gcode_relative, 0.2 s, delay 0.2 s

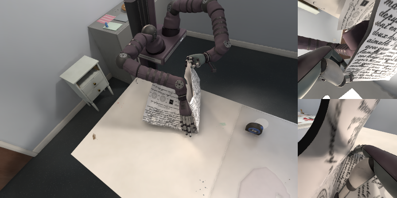R 591 -542 904, 51 11 -85, 30 -95 6, 114, tips 19 -44 126, 18 116 139, 4 171 116, -18 161 111, -41 136 96. L 474 -430 1194, 7 -85 51, 86 31 40, 0, tips 14 -30 141, 15 -44 142, 7 -37 66, -9 -37 58, -23 -36 52. Camera 664 -994 1754, -40 42 -81, 83 54 -13

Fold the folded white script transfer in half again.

T1 G91 G1 X-0.1 Y-3.1 Z5.6
T1 M100 (index) 6.0 3.2 -1.8
T2 G91 G1 X-7.8 Y-3.8 Z-4.8 A0.8 B-2.3 C-0.4 S0.0
